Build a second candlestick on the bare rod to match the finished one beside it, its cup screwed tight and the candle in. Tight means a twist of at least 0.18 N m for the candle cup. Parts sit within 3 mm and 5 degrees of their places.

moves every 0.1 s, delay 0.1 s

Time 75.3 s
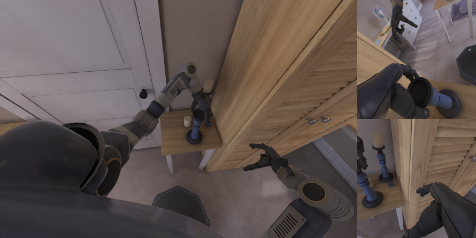C554 R575625293458587527554500584096t515488623i523606624m506606625r490540566l478539560e545629209 L526624351500600500421500561074t516498624i525409625m507409625r490457556l478458551e461602319

L499499499500447500500t499501500r500502507l501502506
L500499499500445500500r500501504l501500503
L500499499500445500500r500499504l500500503
L500499499500446500500r500500502l500500502
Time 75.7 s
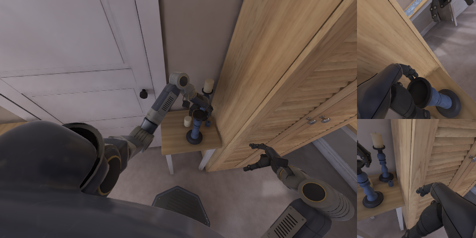C554 R575625293458587527554500584096t515488623i523606624m506606625r490540566l478539560e545629209 L526624351500600500401500489081t515501624i524406625m507406625r490459562l478460556e456615306

L500500499500446500500r500500502
L500500498500445501500
L500500498500445501500r500501501l501500501
L501500499501445501500e523494505
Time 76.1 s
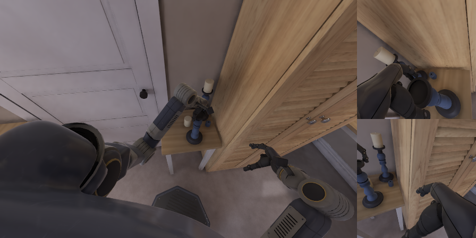C554 R575625293458587527554500584096t515488623i523606624m506606625r490540566l478539560e545629209 L526624351500600499441499419081t515501624i524406625m507406625r490459565l478460558e460621297

L501500499501445501500r500501501e528488511
L500499499500449501500l500501501
L500499499500468501500
hold
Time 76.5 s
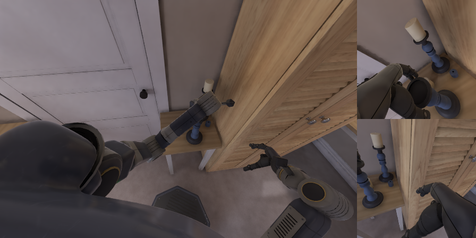C554 R575625293458587527554500584096t515488623i523606624m506606625r490540566l478539560e545629209 L526624352501600500518500402081t515501624i524406625m507406625r490460566l479461559e471617299

hold
hold
hold
Lt500495500i500505500m500504500
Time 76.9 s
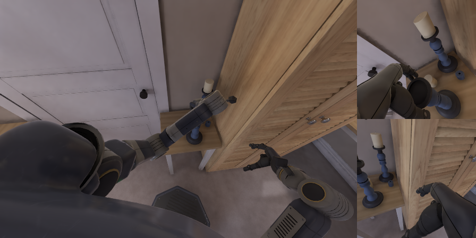C554 R575625293458587527554500584096t515488623i523606624m506606625r490540566l478539560e545629209 L526624352500600500527500404081t515501624i524406625m507406625r490460566l479461560e473616300

Lt500494500i500506500m500505500
L500500499500501500500t500494500i500506500m500505500
L500500499500502500500t500495500i500506500m500505500
L499500499500503500500t500495500i500506500m500505500
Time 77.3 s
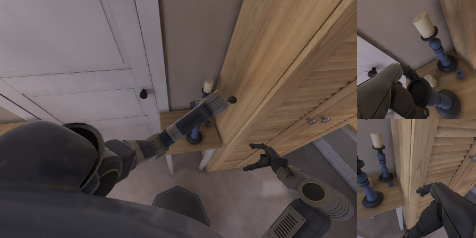C554 R575625293458587527554500584096t515488623i523606624m506606625r490540566l478539560e545629209 L526624352500600500526500404070t515496624i524411625m506410625r490460566l479461560e473616300

L499500499500506500500t500499500i500501500m500501500
L499500498500513500500t499495500i500503500m500501499l500500499
L499500498500521500500t500490500i500505500m500504499r500500497l501500498
L499500499500535500500t500487500i499507500m500506499l501500497
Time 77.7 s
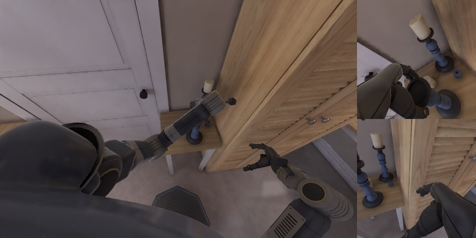C554 R575625293458587527554500584096t515488623i523606624m506606625r490540566l478539560e545629209 L526624351500600500519500402068t516495624i524412625m506411625r490460566l479461560e471617299

L499500500500548500500m500506500r500500497
L499500500500554500500t500487500i499508500m500507500r500500497l501500497
L499499500500555500500r500500497
L499500500500555499500r500500497l501500498
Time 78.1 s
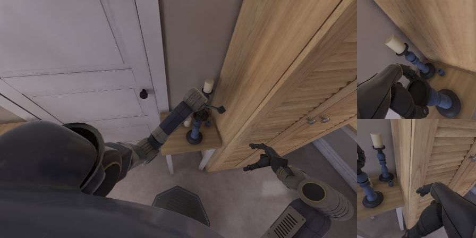C554 R575625293458587527554500584096t515488623i523606624m506606625r490540566l478539560e545629209 L526624352499600500452499412066t515493624i523413625m506412625r490460562l479461556e461621297

L499500500499554499500r500499497l500500498
L499500500499554500500
L499501501500555500500i500506500r500499498l500499498
L499501501500555499500
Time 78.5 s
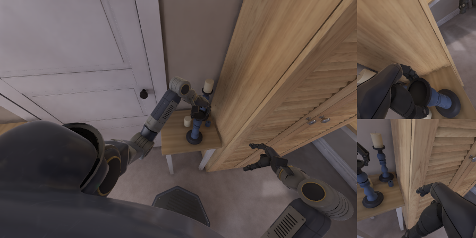C554 R575625293458587527554500584096t515488623i523606624m506606625r490540566l478539560e545629209 L526624351499600500403499475066t516494624i523414625m506413625r490460559l479461554e456617304

L499500500499555500500m500505499r500499498
L500500500499555500500t498486499l500499499
L500500499499551500500
L500500499500531500500
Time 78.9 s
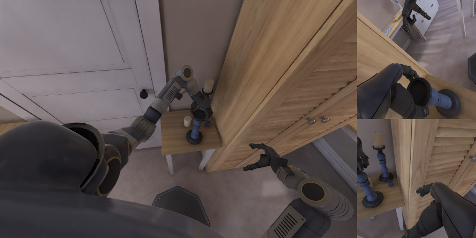C554 R575625293458587527554500584096t515488623i523606624m506606625r490540566l478539560e545629209 L526625351500600500416500555066t517494624i524414625m507413625r490459557l479460552e460604318

L500499499500511500500m500505500r500499499l500499499
L500499499
hold
Lt499490500i499505500m500504500
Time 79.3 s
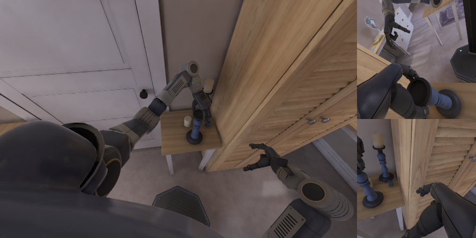C554 R575625293458587527554500584096t515488623i523606624m506606625r490540566l478539560e545629209 L526624351501600500435500576066t516494624i524414625m507413625r490458556l478459551e463599322

L501500499t500497500i500502500m500501500
L501500499500499501500t500501500i500499500m500499500
L500500499500497501500t500502500i500498500m500498500
L500500500500494500500t500503500i500496500m500496500
L500500499500487500500t500504500i500495500m500495500e491507496
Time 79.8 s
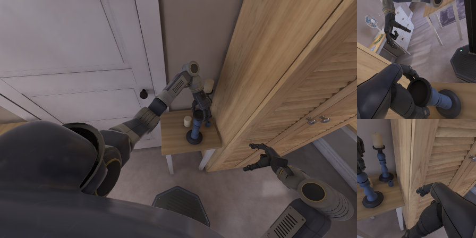C554 R575625293458587527554500584096t515488623i523606624m506606625r490540566l478539560e545629209 L526625351500600500434500575069t516496624i524412625m507412625r490458556l478459551e463599322

L499500498500479500500t499505500i500494500m500495500r500501504l500501504
L498499498500467500500t499503500l500501503
L499499499500457500500i499498500r500501507l501502506
L500499499500453500500l500500503
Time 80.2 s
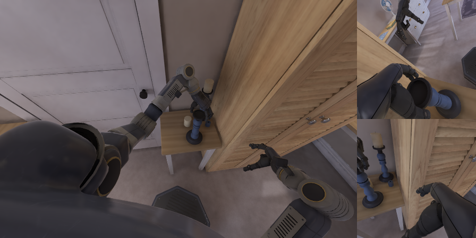C554 R575625293458587527554500584096t515488623i523606624m506606625r490540566l478539560e545629209 L526625351500600500413500549080t516501624i524406625m507406625r490459559l478459554e458605317

L500499499500452500500m499500500l500500503
L500499499500451500500r500500502l500500502
L500499499500451500500r500501503l501501503
L500499499500452500500
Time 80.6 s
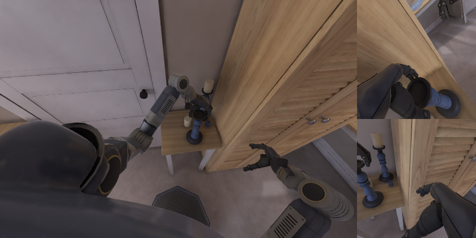C554 R575625293458587527554500584096t515488623i523606624m506606625r490540566l478539560e545629209 L526625351500600500402500479081t516501624i523406625m506406625r490459564l478460558e455616305

L500500499500452500500
L500500499500452501500
L500500499500452501500
L501500499501452501500
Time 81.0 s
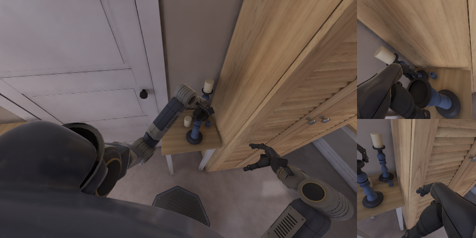C554 R575625293458587527554500584096t515488623i523606624m506606625r490540566l478539560e545629209 L526624352500600499441500419081t516501624i523406625m506406625r490460566l479461560e459621297

L501501498500451501500
L500500498500451501500
L500499499500455501500e530485513
L500499499500472501500
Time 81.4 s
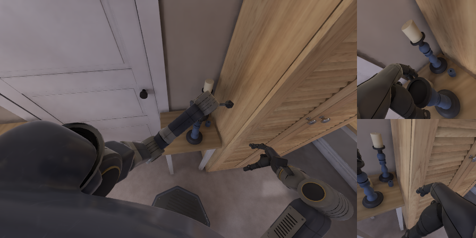C554 R575625293458587527554500584096t515488623i523606624m506606625r490540566l478539560e545629209 L526624352501600500511500401081t516501624i523406625m506406625r490460566l479461560e470618299

L500500499500490501500
hold
hold
Lt499495500i500505500m500504500
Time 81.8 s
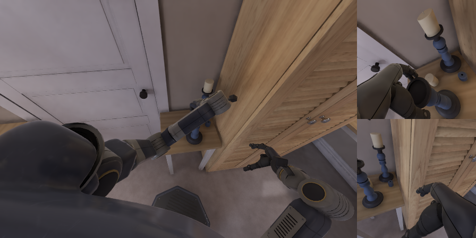C554 R575625293458587527554500584096t515488623i523606624m506606625r490540566l478539560e545629209 L526624351500600501535500406081t516501624i523406625m506406625r490460566l479461560e474615301

L500500499500501500500t499494500i500506500m500505500
L500500499500502500500t500494500i500506500m500505500
L499500499500502500500t500494500i500506500m500505500
L499499499500503500500t500494500i500501500m500505500
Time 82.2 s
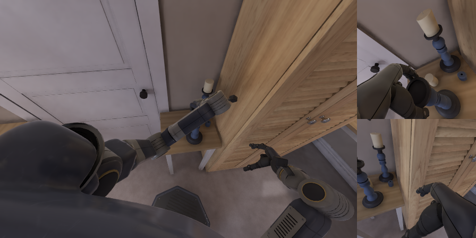C554 R575625293458587527554500584096t515488623i523606624m506606625r490540566l478539560e545629209 L526624351500600500534500406072t515497624i523410625m506410625r490460566l479461560e474615301

L499499498500505500500t500499500i500501500m501500500
L499499498500512500500t500495501i500504501m500502500r500499499l500500499
L499499499500521500500t500491500i500507500m500505499r500500497l500500497
L499499499499534500500t500488500i500508500m500507499
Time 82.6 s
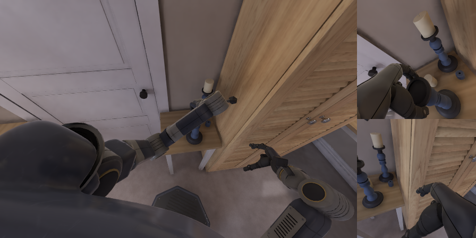C554 R575625293458587527554500584096t515488623i523606624m506606625r490540566l478539560e545629209 L526624351500600500524500403068t515494624i524411625m506411625r490460566l479461560e472616300

L499499499499544500500r500500497l501500497
L499500499500547500500m500505500r500500497l501499497
L499500499501548499500r500500497
L499500499500548499500r500500497l500500498e479500504
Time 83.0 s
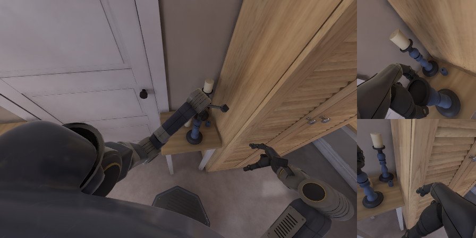C554 R575625293458587527554500584096t515488623i523606624m506606625r490540566l478539560e545629209 L526624351499600499465499406066t515493625i524413625m506412625r491460562l479461556e463620297

L500500500500548500500i499506500r500500497l500500498
L500500500500549500500
L500500500500549499500r499499498l500499498
L500500500500548499500
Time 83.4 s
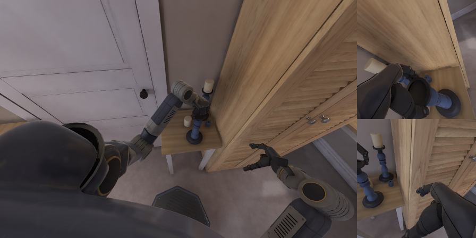C554 R575625293458587527554500584096t515488623i523606624m506606625r490540566l478539560e545629210 L526624351499600500411499454066t515494625i524413625m506412625r491460559l479460553e456619301

L500500499499548500500
L501500499499548500500r500499499l500499499
L501500499500549500500
L501500499500549500500
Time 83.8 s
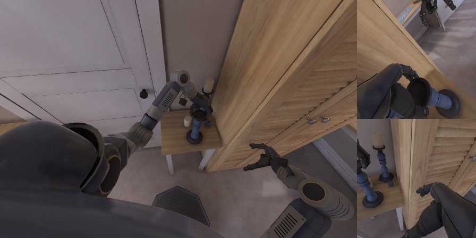C554 R575625293458587527554500584096t515488623i523606624m506606625r490540566l478539560e545629209 L526624351500600500403500524066t516494625i524414625m506413625r490459557l479459552e456610313

L501500499500545500500t498487499r500499499
L501499499500528500500
L501499499500510501500
L501499499500502501500
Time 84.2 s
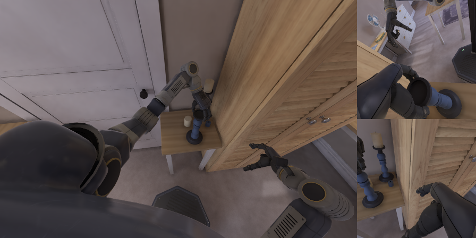C554 R575625293458587527554500584096t515488623i523606624m506606625r490540566l478539560e545629209 L526624351501600500434500575066t517494624i524413625m506413625r490458556l479458551e462598322

hold
Lt497491500i500504500m500503500r500499499
Lt499497500i500501500m500501500r500499500
L501500499500498501500t500501500i500499500m500499500r500501500
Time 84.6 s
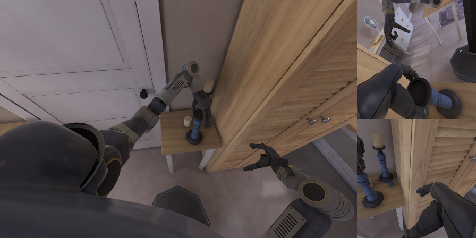C554 R575625293458587527554500584096t515488623i523606624m506606625r490540566l478539560e545629209 L526624351500600500435500576067t517494624i524413625m506413625r490458556l479458551e463598322

L501500499500497501500t500502500i500498500m500498500r500501500
L500500498500494500500t500503500i500496500m500496500
L499499498500487500500t500504500i500495500m500495500
L499499499500479501500t499505500i500495500m500495500r500501502l500500503
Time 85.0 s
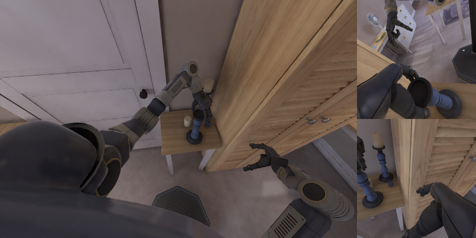C554 R575625293458587527554500584096t515488623i523606624m506606625r490540566l478539560e545629209 L526625351500600500430500571073t517498624i524410625m506410626r490458556l479458551e462599322

L499500499500467501500t498503500r500501506l500501503
L499500499500457500500t498501500r500501505l501502506
L499500498500453500500t499499500l500502504
L500499499500452500500r500500502l500500503
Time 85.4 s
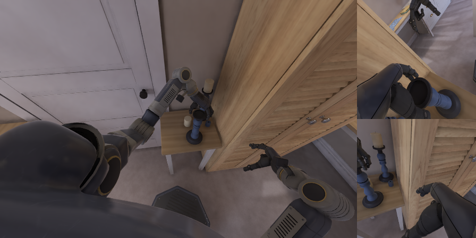C554 R575625293458587527554500584096t515488623i523606624m506606625r490540566l478539560e545629209 L526625351500600500403500525081t515502624i524406625m506406625r490460561l479460556e457608314

L500499499501451500500r500500502l500500502
L500499499501452500500
L501500498500452500500r500500502
L500500499500452500500r500500502l500500501
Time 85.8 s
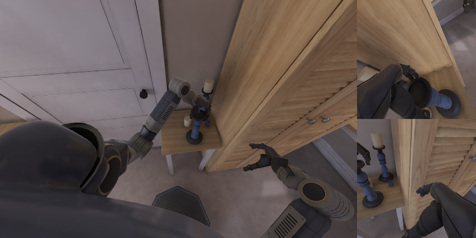C554 R575625293458587527554500584096t515488623i523606624m506606625r490540566l478539560e545629209 L526624351500600500411500454080t515501624i524406625m506406625r490460564l479460558e455618302

L500500499500452500500
L500500499500452501500r500500502e515499499
L500500498500451501500e520494506
L500499499500451501500
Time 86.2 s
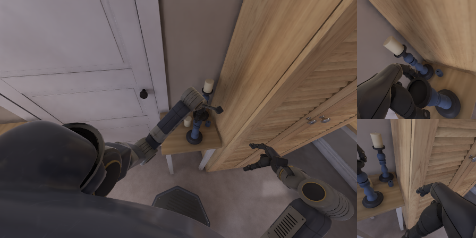C554 R575625293458587527554500584096t515488623i523606624m506606625r490540566l478539560e545629209 L526624352500600500465500406080t515501624i524406625m506406625r490460566l478460559e460621297

L501500499500452501500
L500499499500455501500
L500499498500472501500
L500499498500490501500
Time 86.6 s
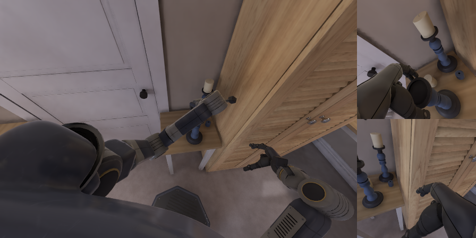C554 R575625293458587527554500584096t515488623i523606624m506606625r490540566l478539560e545629209 L526624351500600500532500405080t515501624i524406625m506406625r490460566l478460559e472616301

hold
hold
L499500500t500494500i500505500m500504500
L500500500500501500500i500506500m500505500
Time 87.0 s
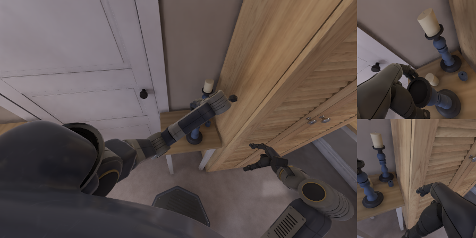C554 R575625293458587527554500584096t515488623i523606624m506606625r490540566l478539560e545629209 L526624351500600500535500406080t515501624i524406625m506406625r490460566l478460559e474615301

L500500500500502500500t500494500i500506500m500505500
L499500499500502500500t500494500i500506500m500505500
L499499499500503500500t500494500i500506500m500505500
L499499499500505500500t499498500i499502500m500501499
